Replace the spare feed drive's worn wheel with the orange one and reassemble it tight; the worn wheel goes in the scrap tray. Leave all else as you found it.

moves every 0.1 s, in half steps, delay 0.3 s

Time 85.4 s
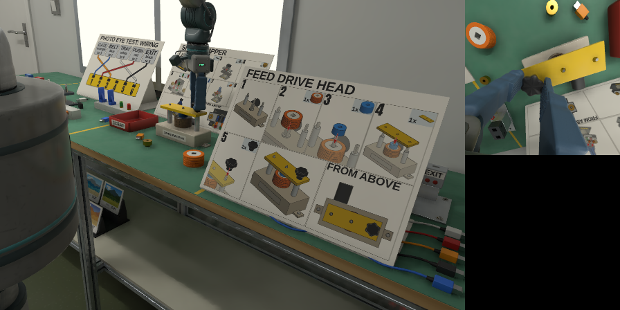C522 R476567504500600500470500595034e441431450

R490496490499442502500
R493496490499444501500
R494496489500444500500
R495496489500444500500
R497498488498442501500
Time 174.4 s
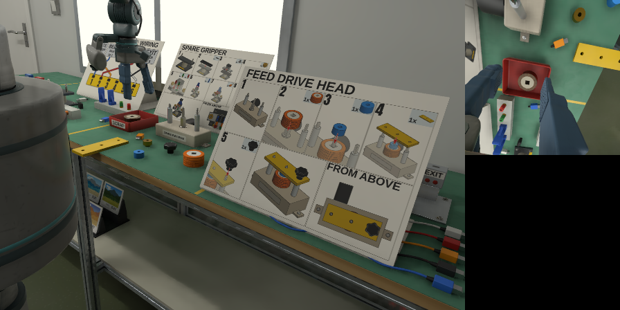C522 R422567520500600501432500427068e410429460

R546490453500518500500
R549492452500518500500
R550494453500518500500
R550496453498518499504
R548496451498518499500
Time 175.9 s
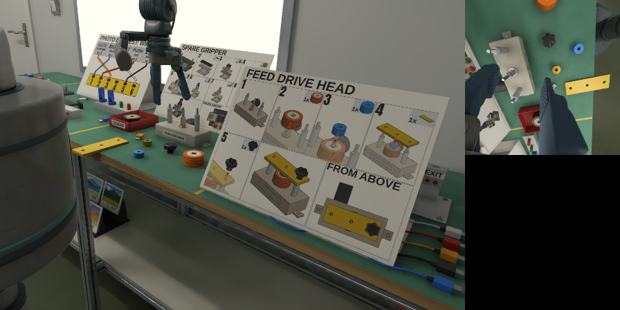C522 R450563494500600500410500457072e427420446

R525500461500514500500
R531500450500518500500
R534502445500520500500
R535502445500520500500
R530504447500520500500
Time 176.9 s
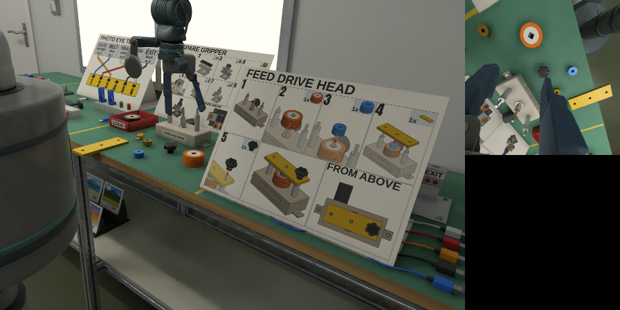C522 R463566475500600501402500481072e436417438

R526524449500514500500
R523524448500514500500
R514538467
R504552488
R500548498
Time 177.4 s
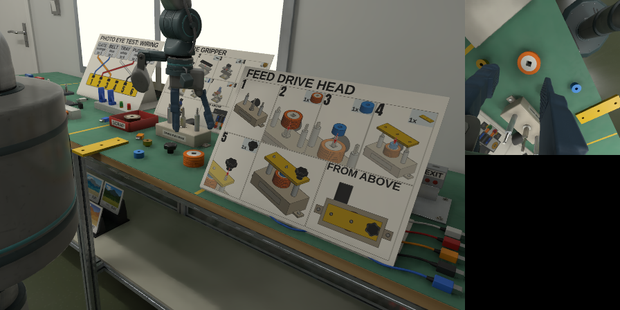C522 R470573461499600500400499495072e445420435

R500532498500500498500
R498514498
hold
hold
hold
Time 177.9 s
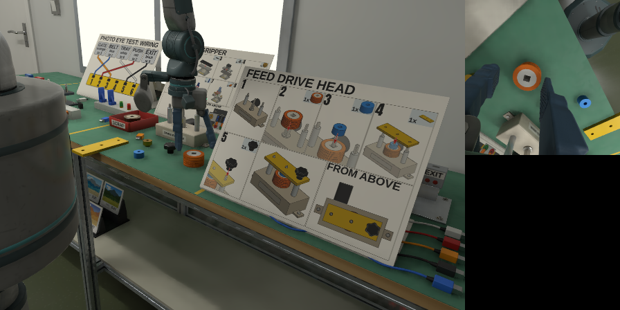C522 R471584459500600500400500497072e452428438

hold
hold
R498498500
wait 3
R498502500
R496506500
R496510500
R498512500500502500500
R498514500
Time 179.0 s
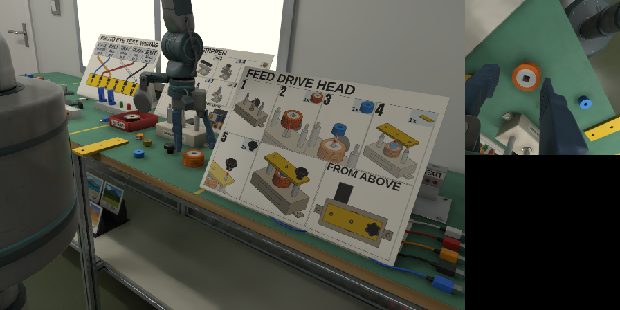C522 R471585459500600500400500497072e452429439

R498514500500500500497
R498514500
R498514500
R498514500
R498514500
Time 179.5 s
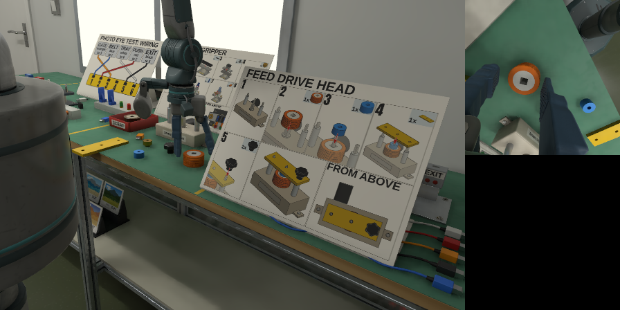C522 R471589459500600500400500498072e453432441

R498512500
R498508500
hold
hold
hold
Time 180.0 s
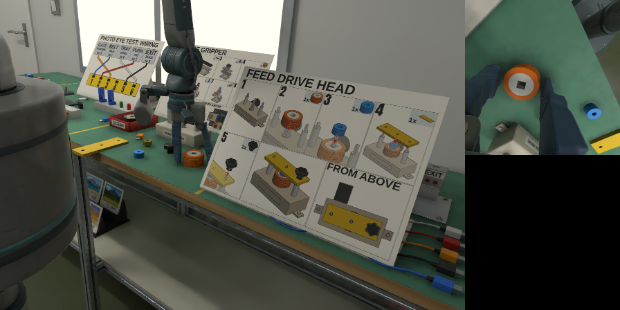C522 R471593459500600500400500498069e455436443

hold
R500496500500500500497
R502498500
R504498498500502498495
R504498498
R502498498
R502498496
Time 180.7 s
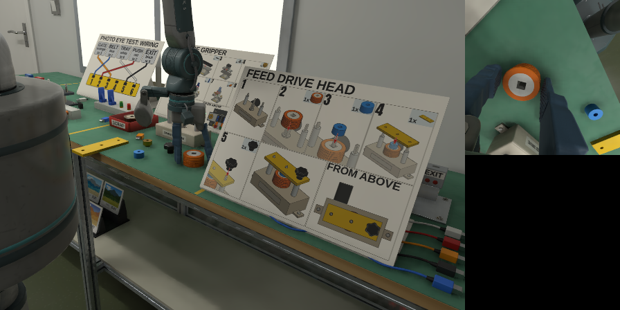C522 R471593459500600500400500498067e455436443

hold
hold
hold
R498498500502500500494
hold
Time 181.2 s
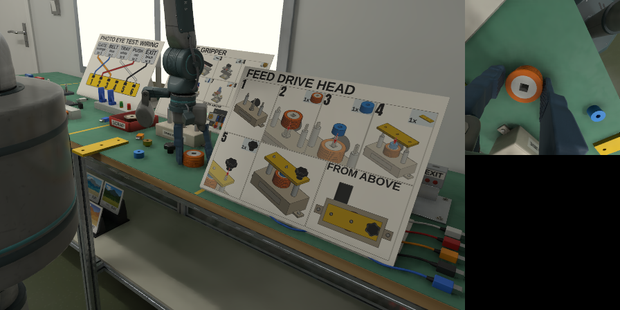C522 R472594459500600500400500498064e456437442

hold
hold
R498498498500500500495
hold
R498498498500500500490
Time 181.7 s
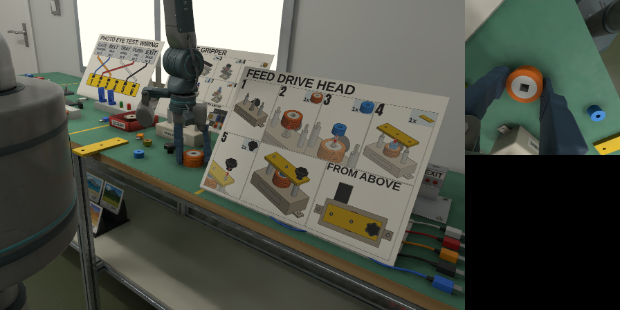C522 R472594459500600501400500499058e456437442

hold
hold
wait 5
R500486498
R500472498498498500500
R500456500
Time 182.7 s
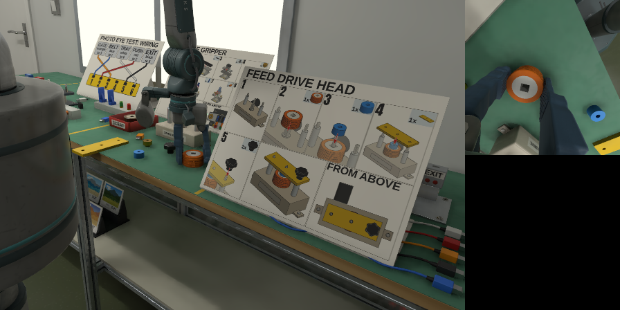C522 R472594459500600501400500499056e456437442

R498446502500498500500
R496442506500492500500
R494444510500488500500
R491444514498484500500
R491444513498482500500
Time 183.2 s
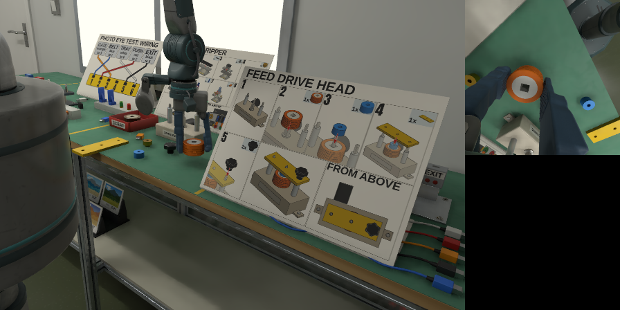C522 R472584459500600500400500496056e452430439

R492448517500480500500
R493454523500480502500
R492466533500476502500
R489476541500470500500
R486484542500468500500
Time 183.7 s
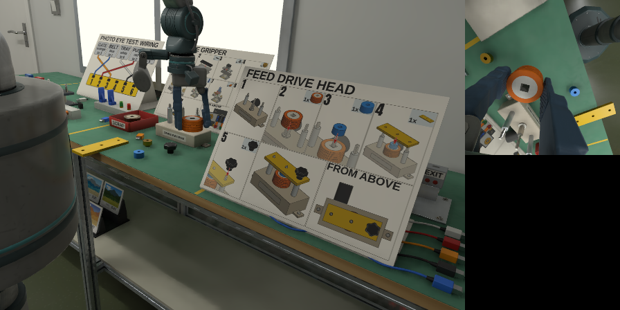C522 R470570463500600500402500480056e444419434

R486484542502468501500
R483484541502470501500
R481482544501470498500
R484486546501472498500
R486490548502474501500
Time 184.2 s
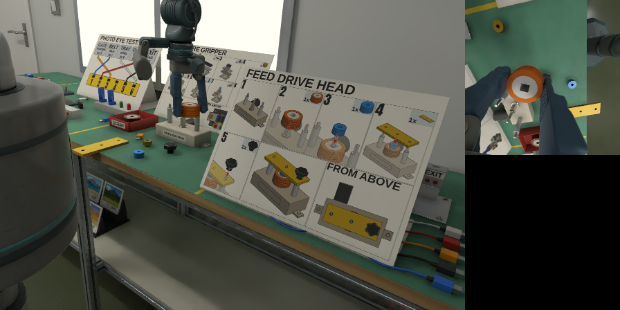C522 R467565474500600499411499454056e439418437

R488496551502476501500
R489498553500476500500
R488498553500476500500
R486496553501478499500
R486496552503478500500
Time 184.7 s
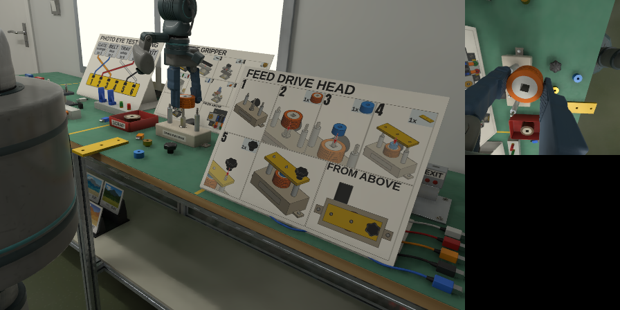C522 R464563488500600500426500433056e435419442

R490500549503480500500
R496512529500488500500
R500518510
R500514497
R500502497
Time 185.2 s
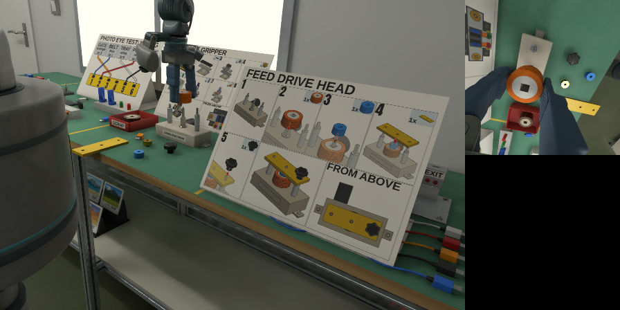C522 R461563502500600499441500420056e432424448

hold
hold
R500498497
R500500497
R502504499503500500500
R502506499
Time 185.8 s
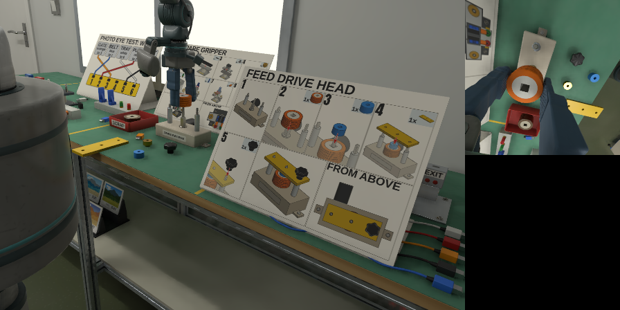C522 R461566502500600499441500419056e433427450

R500506497
R499506498
R500506500
R500504500
R499504498
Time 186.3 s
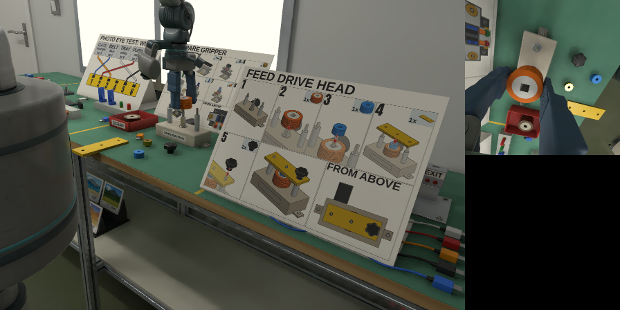C522 R461568502500600500441500419056e433427451

R500506497
R500510497
R500510497
R500508497
R498506497
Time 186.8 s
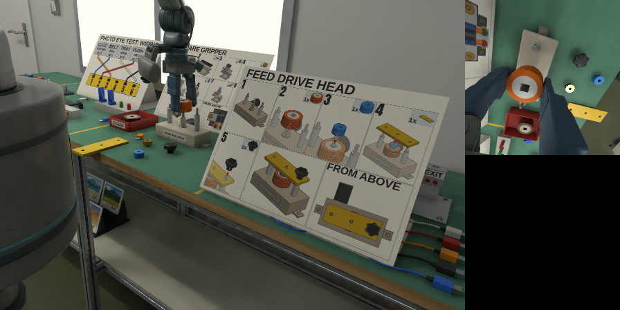C522 R461571503500600500441500419056e434429452

R498506497
R499506498
R499504498
R500502500
R500500500
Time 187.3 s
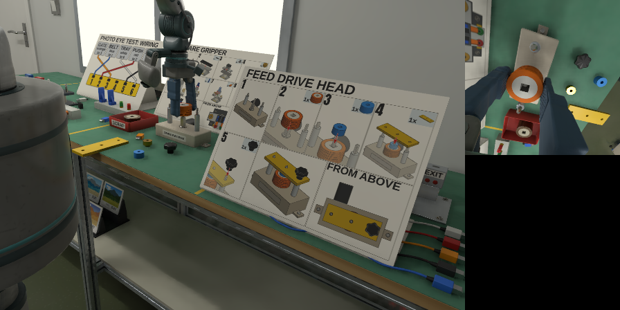C522 R461573502500600500441500419056e435431453

hold
hold
R498498497
hold
hold
R500498497
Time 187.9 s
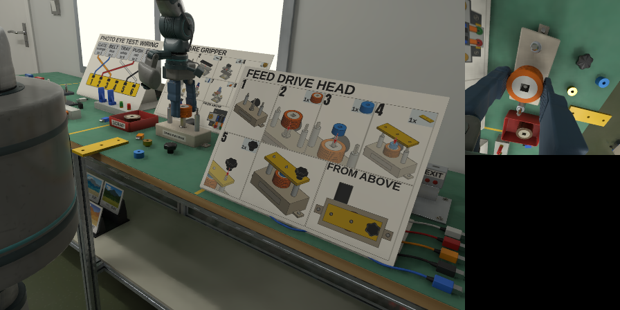C522 R461575503500600500441500419056e435432454

R501500494
R501502494
R499502496
R500502497
R499502498
R498504497
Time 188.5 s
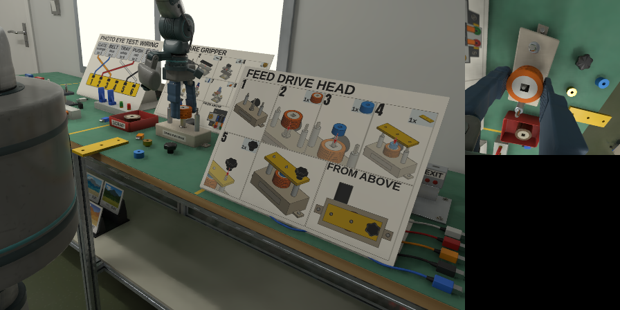C522 R461575502500600500441500419056e435432454

R498504497
R498506494
R498506494
R498506494
R498504494
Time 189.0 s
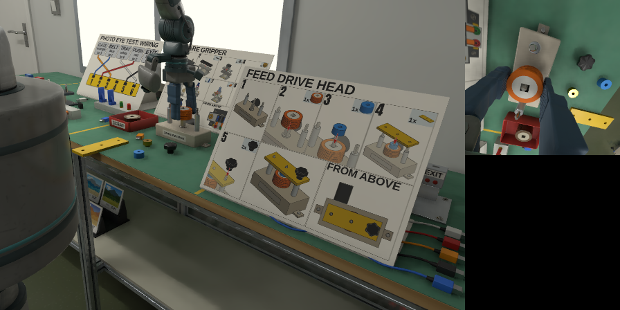C522 R461576502500600501441501419056e435433454

R498504494
R496504495
R496504495
R498504494
R498504494
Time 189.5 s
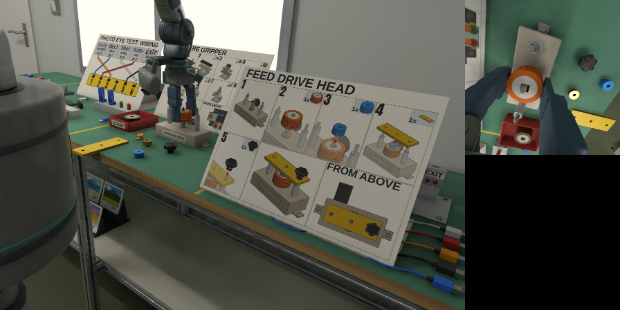C522 R461578502500600501441501419056e436434455

R498504494
R498504494
R498504494
R499506496
R499506496
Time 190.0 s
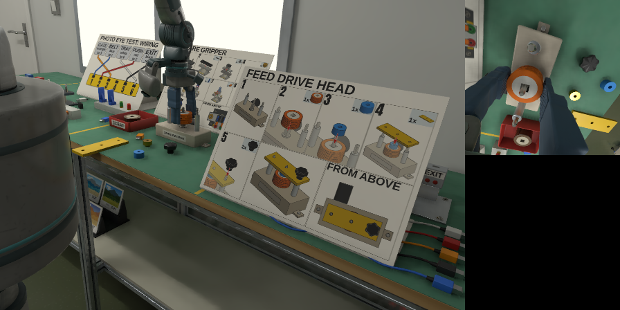C522 R461580502500600501441501419056e436435456

R499504496
R499504496
R499504496
R499504496
R499502496
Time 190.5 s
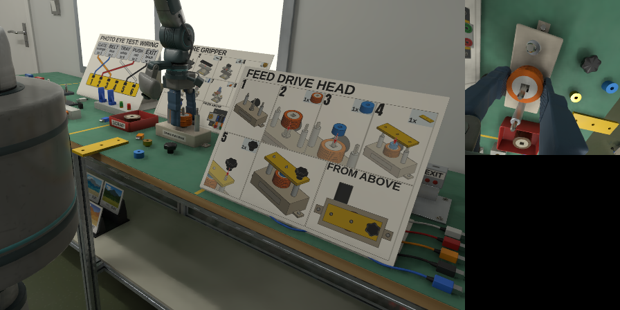C522 R461581502500600501441500419056e437436456

R499502496
R498502497
R498502497
R498504497
hold
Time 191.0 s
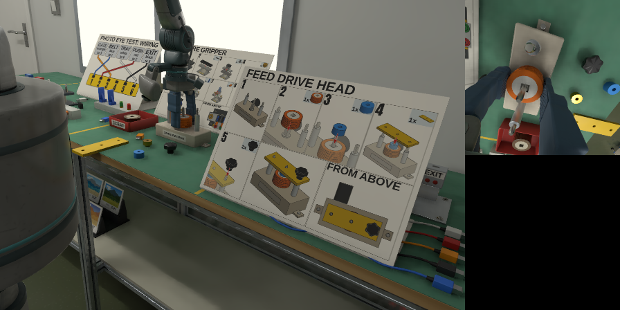C522 R461583502500600501441501419056e437437457

hold
R498502497498500501509
R498502497498500501514
R498502497500500500505
R499498498500500500496
hold
R500496497500500500507
R498496494
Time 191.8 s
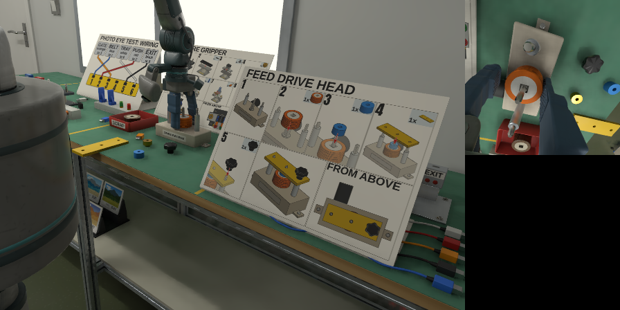C522 R461583502500600500441500419070e437438457

R496494491
R494488492
R496478495
R500464497
R502454496
